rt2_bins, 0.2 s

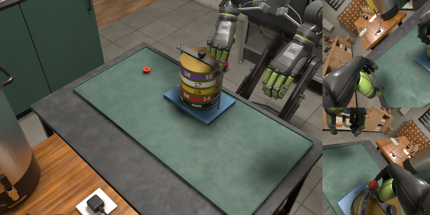R 512 103 236, 0 0 -100, 91 40 0, 14, tips 15 26 124, 15 64 125, 6 45 63, -10 43 56, -22 42 51. L 521 300 263, 0 0 -100, -100 6 0, 53, tips 15 -13 124, 21 -81 125, 4 -80 125, -13 -80 122, -27 -83 110. Camera 1241 614 899, -47 -54 -70, -73 68 -3

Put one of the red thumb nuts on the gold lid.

0 128 127 128 128 128 99 254 128 128 128 128 128 128 128 128 128 128 128 128 128 128 128 128 128 128 128 128 128 115 128 128 128 128 128 128 128 128 128 128 128 128 128 128 128
